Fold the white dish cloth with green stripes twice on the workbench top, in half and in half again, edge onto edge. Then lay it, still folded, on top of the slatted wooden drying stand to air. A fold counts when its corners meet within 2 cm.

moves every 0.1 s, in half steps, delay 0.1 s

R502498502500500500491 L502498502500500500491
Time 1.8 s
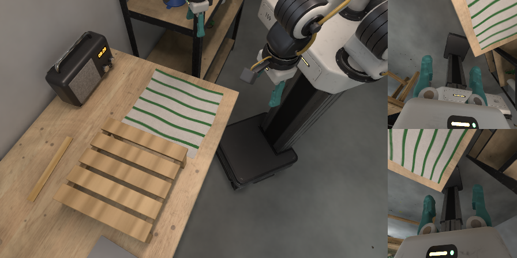C562 R503629407500600500463500593072e558527434 L542612334500600500463500593072e606523359

R498504502500502500500 L502506508500502500500
R491514504500506502482 L499518516500506500482
R481530508501514504500 L494540534500514500500
R470546512499522506473 L490560553500522500491
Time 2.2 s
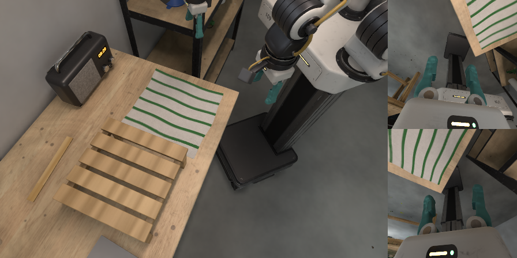C562 R501632408499600501467499594062e555528432 L541617337500600500467500594054e604523359

R460558514499526506500 L486576568500526500500
R456564517499528506490 L486584574500528502490
R456566517500530508500 L486586576500530502500
R456566517500530508500 L486586576500530502500
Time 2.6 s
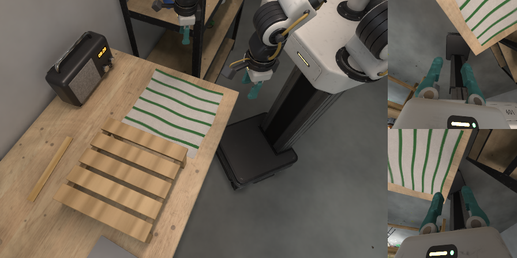C562 R492645411496600501486499599035e544534428 L537633351501600500486500599035e592525357

R456564515500530508500 L488586576500530502500
R456566515500530510500 L488588576500530502500
R456566517500530510500 L486588578500530502500
R456566517500530508500 L484588578502530502500
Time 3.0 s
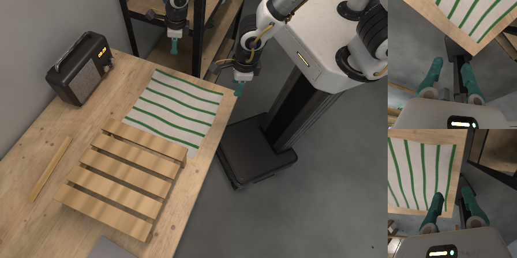C562 R483658414491600502507498600035e533544424 L534651366501600499507501600035e575533360

R454566517500530508500 L486586576502530502500
R454566515502530508500 L486588576500532502500
R458564514502530508500 L486584574500530502500
R460560514500528510500 L487580570500528502500
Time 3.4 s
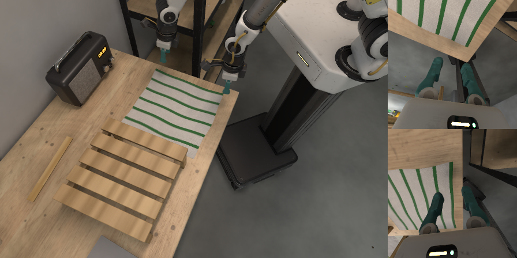C562 R473672417488599505528498596035e525557420 L530669381501600500527500596035e561546369

R467548510500524508500 L491566557500524502500
R477534506499516506500 L494548542500518502500
R488518502501510504500 L498526523
R496506501 L502510508
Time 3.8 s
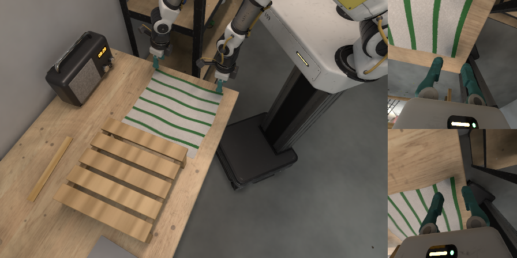C562 R467681419485599507540500592035e521565418 L528680390501600499539500592035e555556376

L502500502
L502498500
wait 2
L502498500500502500500
R504496499 L504498497
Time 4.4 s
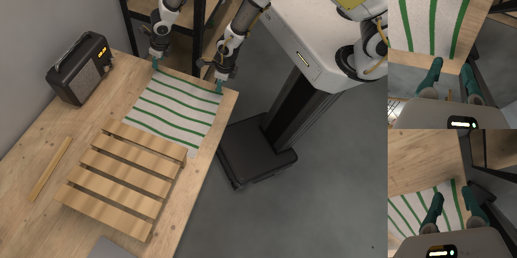C562 R467681419484599507540500592035e521565418 L528681391500600500539500592035e555556376

hold
L504498499
hold
hold
hold
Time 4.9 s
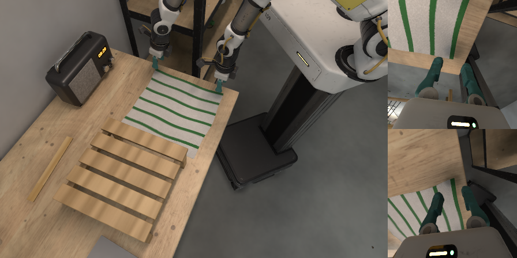C562 R467680419484598507540500592035e521565418 L529680391500600500540500592035e555556376

R502504500 L504504499
R502512500 L504514499
R502524500 L502526500
R502534498 L502534500
R502538498 L502538500
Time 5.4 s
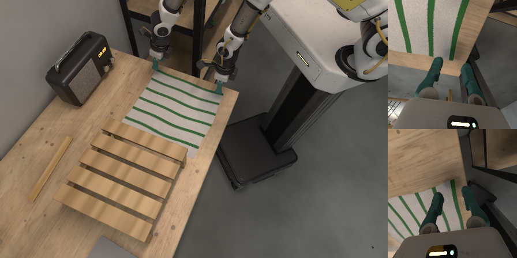C562 R467684419484598507540500592035e520569418 L529684391500600500540500592035e553560377

R502536500 L502538500
R502528500 L502530502
R502518500 L504520501500502502500
R502508500
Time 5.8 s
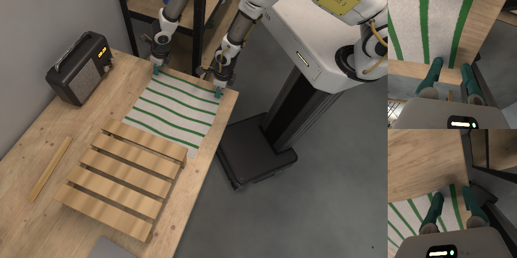C562 R467691418485599507540500592035e518575418 L529692391500600500540500592035e551566379

R502502500500502500500
R502502500500502500500
hold
hold
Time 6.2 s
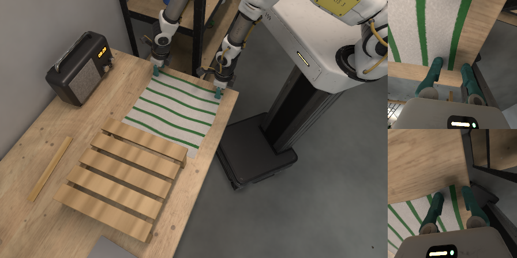C562 R467692418484599507541500591035e518575418 L529692391500600500541501591035e551566379

R501502496500500500491 L499502494502500500491
R498504492500500500483 L498504490502500500482
R498506490 L498506488
R498506488502500500475 L498506488500500500474
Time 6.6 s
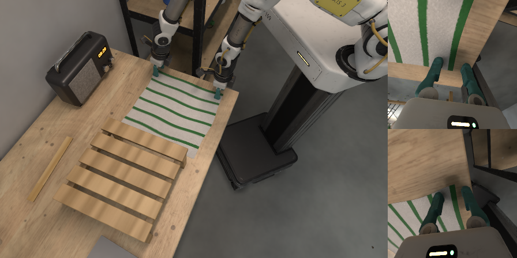C562 R466692417484599506541501591019e518575418 L528692390499600500541500591022e551566378

R498506492 L498506490
R498504492 L498504490
hold
R501504496500500500495 L499504494500500498495
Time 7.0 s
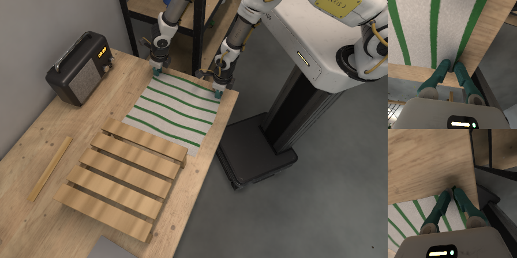C562 R466692416484598507541500591008e518577416 L528692388499600500541500591008e550566377

hold
R502504500
L504504499
R502498500 L504498499
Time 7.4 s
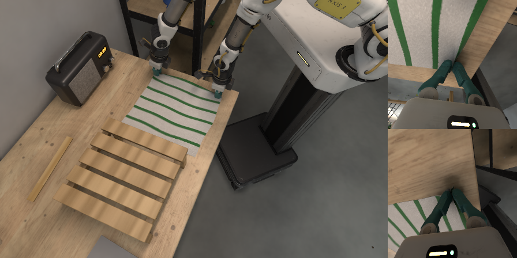C562 R466692415484598507541501591002e518577416 L527693388500600500541500591002e550567377

R502490500 L504490499
R502476502 L502476502
R507458505 L505458503
R510442510 L510442510
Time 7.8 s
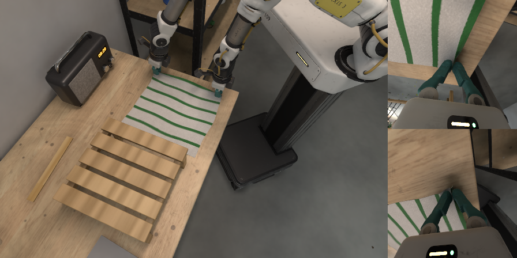C562 R466688416484598507541500591002e519572417 L527688388500600500541500591002e552563376

R512432518 L512432518
R513424528 L515426528
R517422537 L519424537
R520422541 L520422543
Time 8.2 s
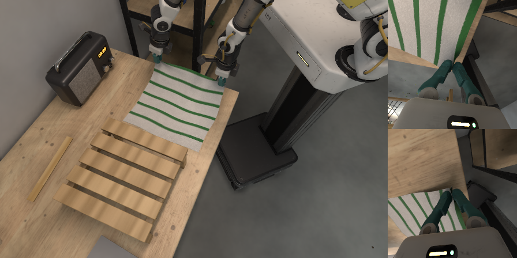C562 R468674421484598507541501591002e523559420 L530674394500600500541500591002e559551377

R522424543 L520424543
R519432537 L519434535
R513450526 L515452526
R507472515 L509472515
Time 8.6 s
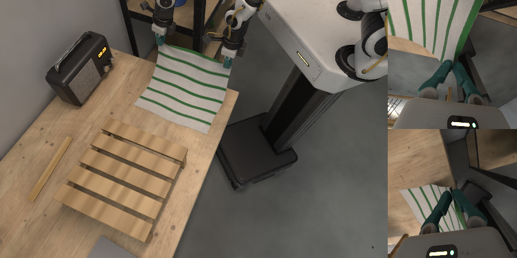C562 R472661428484598506541501591002e529548425 L533661401500600500541500591002e567542377

R503488506
hold
hold
L504498499
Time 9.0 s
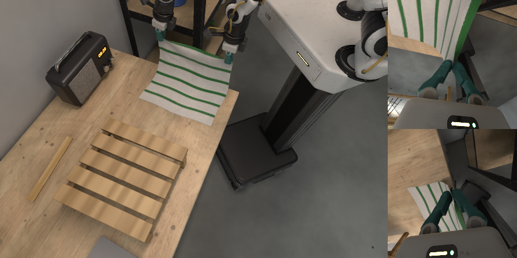C562 R472660429484598507541500591002e530547426 L533660402500600500541500591002e568541377

hold
hold
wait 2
L504498499
hold
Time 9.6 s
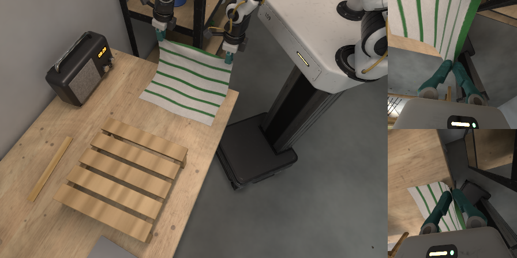C562 R472660429484599507541500591002e530547426 L534659402500600500541500591002e568541377

hold
hold
hold
hold
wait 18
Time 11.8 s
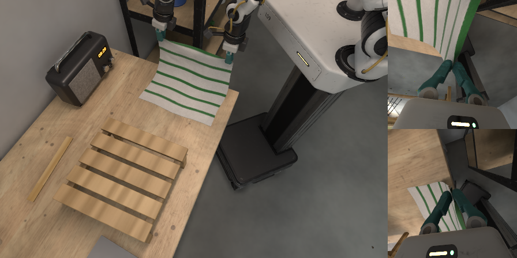C562 R472660429484598507541500591002e530547426 L534659402500600500541500591002e568541377

hold
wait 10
R500498488 L499500486
R493500475 L495502472
R485504454 L487506454
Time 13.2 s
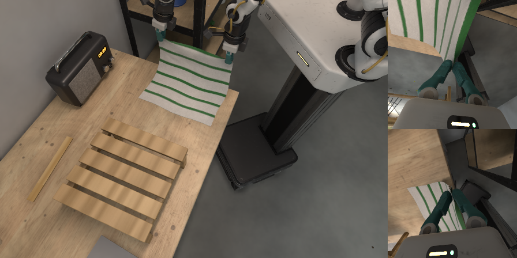C562 R471660428484599507541500591002e529548425 L533660400500600500541500591002e568541376

R480510437 L480510439
R478518427 L478520427
R478526427 L477528425
R479534431 L479534431500498502500
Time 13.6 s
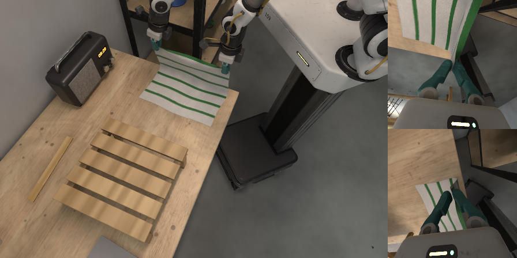C562 R467663415485599507541500591002e528555417 L529663388501600500541500591002e563544369

R479538435500498502500 L479538435
R480540441 L480540441
R482538447 L484540446
R485536452 L487536452
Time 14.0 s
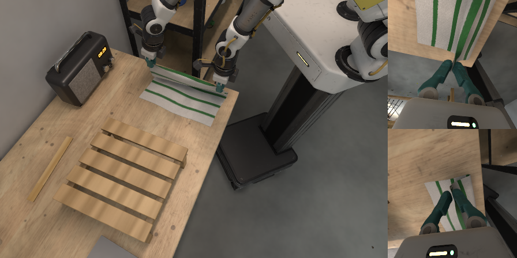C562 R462671403484598508540499591002e525566410 L524671375500600500540500592002e558550363

R488532458 L488532458
R492522469 L492522469
R496514480 L494512481
L500506492
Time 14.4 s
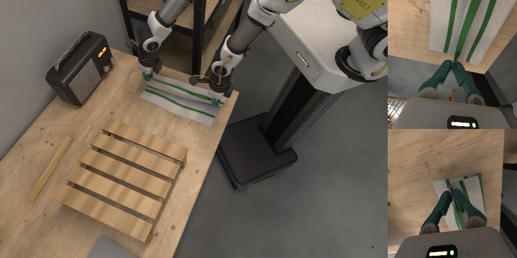C562 R460677395484598507540500591002e524573407 L522677367500600500540500592002e555554359

hold
hold
hold
hold
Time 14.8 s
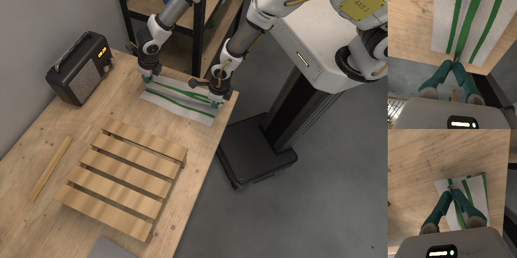C562 R460678394484598507540500592002e524574407 L522678367500600500540500592002e554555359

hold
hold
L500498500
hold
hold
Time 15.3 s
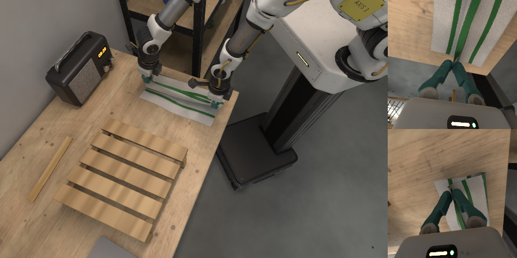C562 R460678394484598507540500592002e524574407 L521678367500600500540500592002e554555359

L502498502
R502498500
hold
hold
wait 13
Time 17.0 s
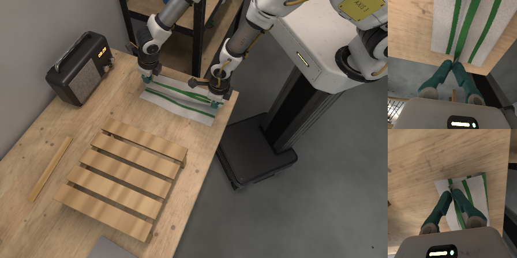C562 R460678394484598507540500592002e524574407 L522678367500600500540500592002e554555359

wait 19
R499506494 L498508492
R495516485 L495518483500502500500
R489528476500502500500 L488528472
R486534470 L485534466
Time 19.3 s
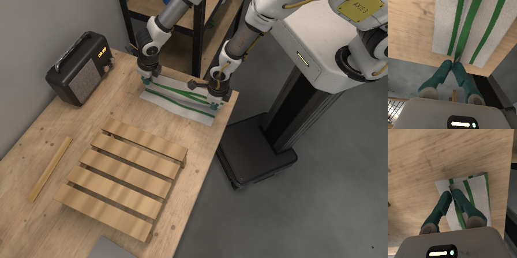C562 R459680392484598507541500591002e523579406 L521680365500600500541500591002e553558357

R489532474 L488532470
R494524479500500500528 L492524477500502500528
R498512490
L501502496
